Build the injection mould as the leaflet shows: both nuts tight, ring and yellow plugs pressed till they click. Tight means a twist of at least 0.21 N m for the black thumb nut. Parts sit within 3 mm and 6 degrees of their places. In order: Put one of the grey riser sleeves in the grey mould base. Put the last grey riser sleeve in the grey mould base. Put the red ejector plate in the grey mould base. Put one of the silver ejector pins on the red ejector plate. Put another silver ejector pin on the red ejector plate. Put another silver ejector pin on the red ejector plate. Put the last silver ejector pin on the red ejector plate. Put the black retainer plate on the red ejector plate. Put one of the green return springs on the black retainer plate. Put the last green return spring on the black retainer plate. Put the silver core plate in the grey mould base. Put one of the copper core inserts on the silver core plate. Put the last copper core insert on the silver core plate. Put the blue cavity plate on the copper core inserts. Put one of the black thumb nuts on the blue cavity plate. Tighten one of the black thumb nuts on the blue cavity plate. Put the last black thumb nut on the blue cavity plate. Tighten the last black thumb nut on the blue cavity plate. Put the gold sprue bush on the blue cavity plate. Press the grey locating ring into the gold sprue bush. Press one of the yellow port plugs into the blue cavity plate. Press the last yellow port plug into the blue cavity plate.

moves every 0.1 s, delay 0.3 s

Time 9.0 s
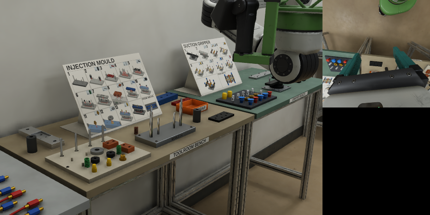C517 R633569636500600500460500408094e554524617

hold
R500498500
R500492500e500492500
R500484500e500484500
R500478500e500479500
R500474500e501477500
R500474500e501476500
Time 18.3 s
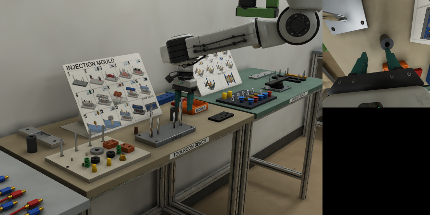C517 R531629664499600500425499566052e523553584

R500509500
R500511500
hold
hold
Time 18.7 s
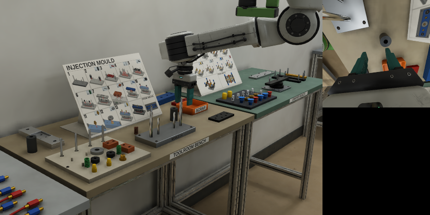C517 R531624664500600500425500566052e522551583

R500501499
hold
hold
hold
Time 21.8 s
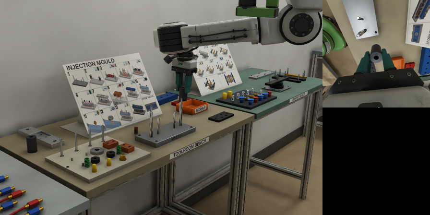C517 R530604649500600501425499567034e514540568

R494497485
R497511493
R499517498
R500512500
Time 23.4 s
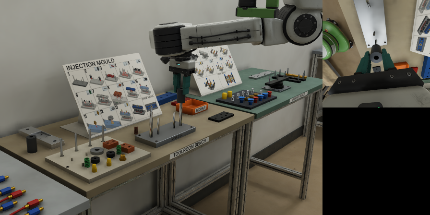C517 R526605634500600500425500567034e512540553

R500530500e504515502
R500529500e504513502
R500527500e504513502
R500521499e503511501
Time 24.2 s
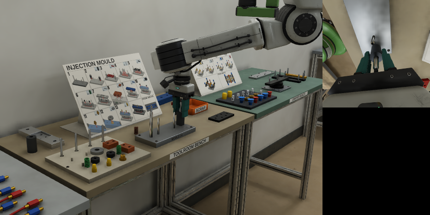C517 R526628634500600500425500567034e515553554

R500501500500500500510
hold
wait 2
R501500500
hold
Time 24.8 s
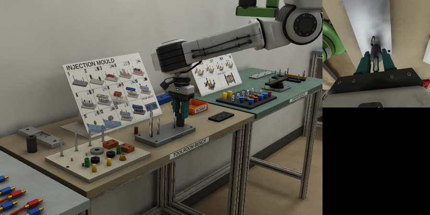C517 R526629634500600500425500566039e515554554

R501495500
R500486500
R499475499
R499467498
R496468491500500500508
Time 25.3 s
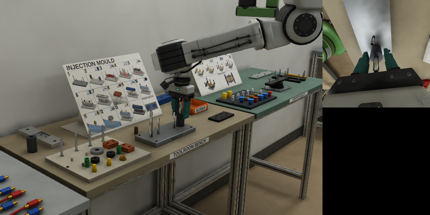C517 R527628635500600500425500567044e515554554

R490478481e495484479
R482487470
R474493460
R469495456
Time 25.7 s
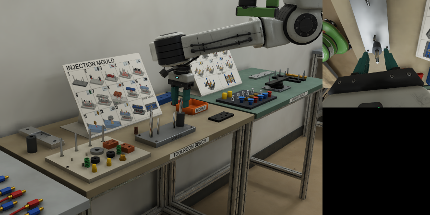C517 R525615632500600501425499567044e513548552

R466495456e504493457
R462496459e505491462
R459496461
R458496464
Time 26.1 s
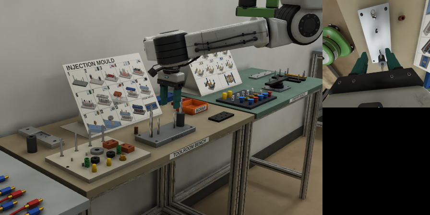C517 R513612615500600501425500567052e513544535

R456495466
R455496470
R457497475e501495494
R465504482e500498499
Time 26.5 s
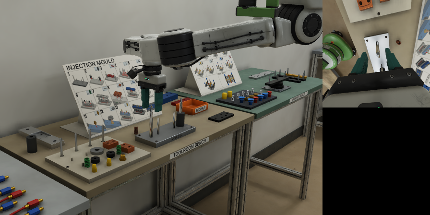C517 R495611599500600501425500567052e515542520

R476513488e500504502
R488521494
R496523498
R499517500
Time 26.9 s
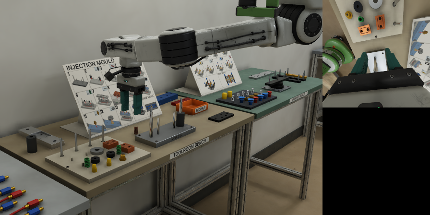C517 R479611589501600501425500567052e516540516

R500508500
hold
hold
hold
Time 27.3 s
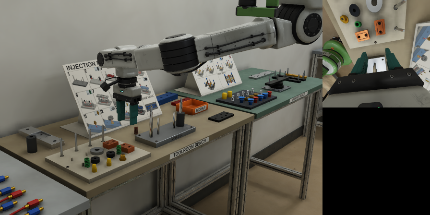C517 R476619588500600500425500567052e517545517

B501502499
B504509495
B508518490
B511527486
B515535482
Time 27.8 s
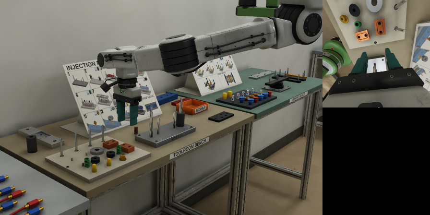C517 R476620588500600500425500567052e517545517

R500499500 B519542477
B522548473
B524553471
B525557469
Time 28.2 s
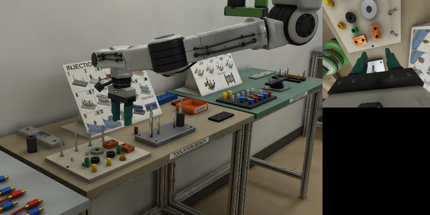C517 R471619588500600500428500570052e508545516

B527560468
B527560468
B526558468
B525556470
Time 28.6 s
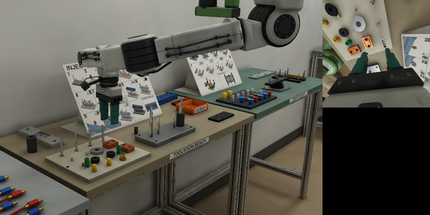C517 R459619590500600500435500576052e489545514

B524552473
B521547475
B517540478
B514532483
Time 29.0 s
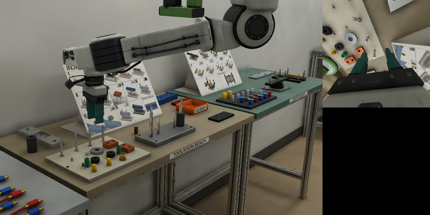C517 R446619592500600500443500582052e469545514

B510523488
B506513493
hold
hold
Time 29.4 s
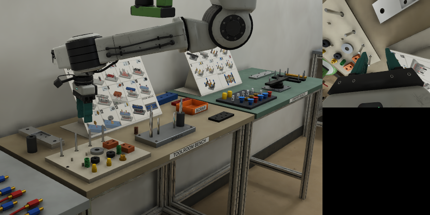C517 R437619594500600500448500586052e455545515

hold
hold
R487500494500497500500
R472500487500494500500
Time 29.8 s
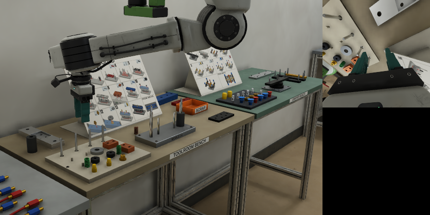C517 R435619595500600500449500586052e452545515

R457501480500491500500
R448502476500489500500
R443502473500487500500e500498501
R444502473500487501500e499497507
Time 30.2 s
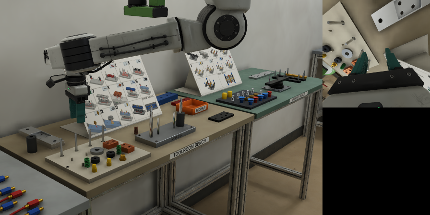C517 R429620592500600500446500584052e452546514

R451503477500489501500e500499511
R460507482500491501500
R475514489500495501500
R489519495500498501500
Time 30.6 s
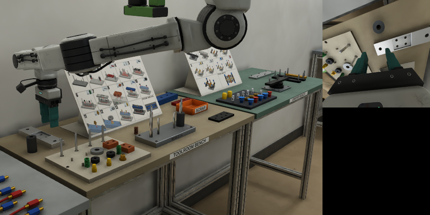C517 R406621581501600500431500573052e452546515

R497514498
R499504500
hold
hold
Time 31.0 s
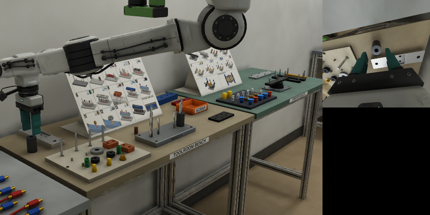C517 R395626576500600500425500567052e453549521

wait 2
R500499501
hold
R500499501
hold
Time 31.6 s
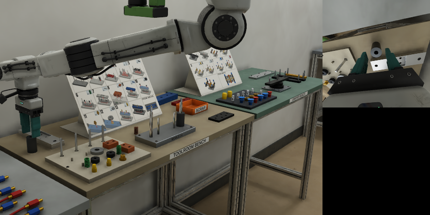C517 R394627576500600500425500567052e453549521

hold
R500504499
R500509499
R500514499
R500515500500500500471
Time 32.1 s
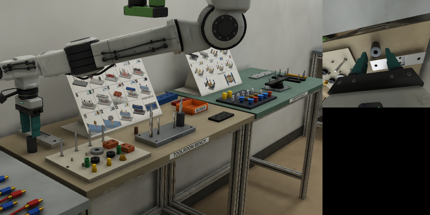C517 R394627576500600500425500567052e453549522

R500510500
R500505500
hold
hold
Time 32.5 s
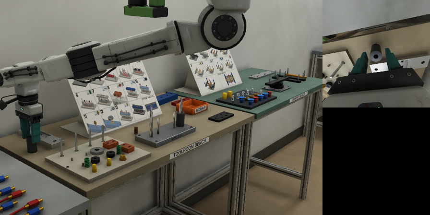C517 R394633576500600500425500566052e454552524

hold
hold
hold
hold
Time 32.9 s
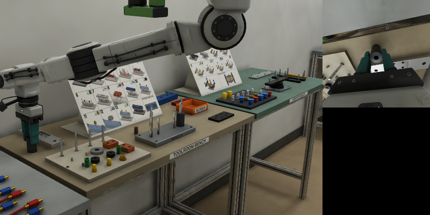C517 R394634576500600500425500566034e454553524

R502487500
R506475502
R519470505
R535473509e495485472
R547476512500500499500e497486473
R554477513e498488478
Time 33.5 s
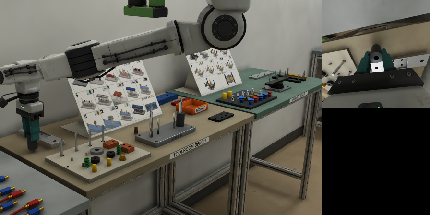C517 R395629576500600500425500567033e454550521

R557479514e499490483
R558479514e499491489
R558479515e499491494
R557479515e498490501
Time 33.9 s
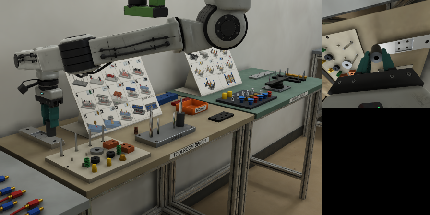C517 R413619581500600500425500567033e452545509

R558479515
R558479515
R558478515
R557479515e498492520
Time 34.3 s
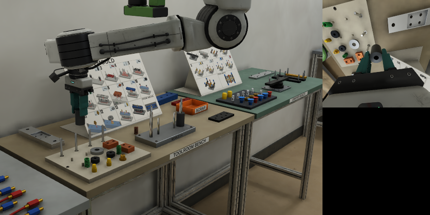C517 R438610587500600500425500566033e452541506

R557479515e498490524
R558479515e499490530
R557479515
R554480514
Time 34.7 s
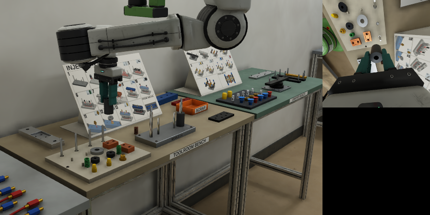C517 R463602593500600500425500566033e451538511

R546486512
R535494509
R521506505
R510514502e502507507
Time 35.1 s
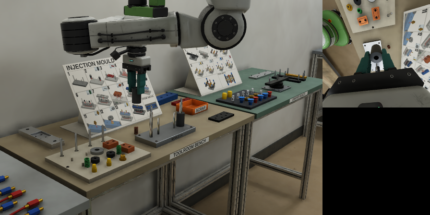C517 R487594599500600500425500566033e451534524

R503511501e501505502
Re500501500
R500499500
hold
